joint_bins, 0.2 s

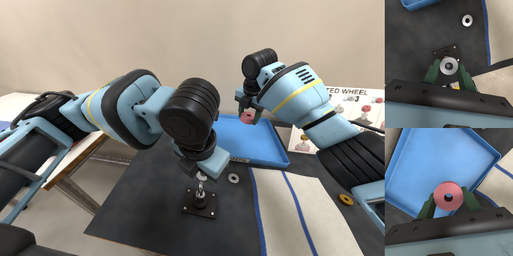R joints 112 7 -55 55 51 -112 78, 665 -128 1026, 16 -14 -98, -67 -74 0, 56. L joints 119 21 -75 122 89 -98 70, 387 22 1020, 17 -11 -98, -50 -87 1, 39. Torso joints 402. Base. Camera 200 16 1318, 77 14 -63, 18 -98 0

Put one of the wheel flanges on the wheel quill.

128 128 128 128 128 128 128 106 123 130 124 136 122 130 132 1 128 128 128 128
